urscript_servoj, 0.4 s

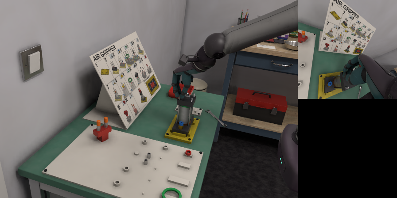R joints -44 11 -42 112 -29 34 61, 512 -17 151, 0 -1 -100, 81 -59 0, 2, tips 16 39 124, 24 55 125, 6 56 125, -10 40 62, -21 40 56. Torso joints 634. Base. Camera 344 881 588, 27 -85 -46, -94 -33 6
servoj([-0.7613, 0.1988, -0.7253, 1.9592, -0.5121, 0.5870, 1.0721])
rq_move(251)
set_thumb([0.016, 0.039, 0.124])
set_index([0.024, 0.055, 0.125])
set_middle([0.006, 0.056, 0.125])
set_ring([-0.010, 0.040, 0.062])
set_little([-0.021, 0.040, 0.056])
set_torso([0.634])
set_base([0.000, 0.000, 0.0000])

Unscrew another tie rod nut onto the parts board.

servoj([-0.4648, 0.1285, -0.5219, 2.0077, -0.1324, 0.3882, 0.2910])
rq_move(255)
set_thumb([0.016, 0.046, 0.122])
set_index([0.023, 0.051, 0.124])
set_middle([0.006, 0.052, 0.124])
set_ring([-0.010, 0.041, 0.058])
set_little([-0.021, 0.040, 0.054])
set_base([0.000, 0.000, -0.0001])
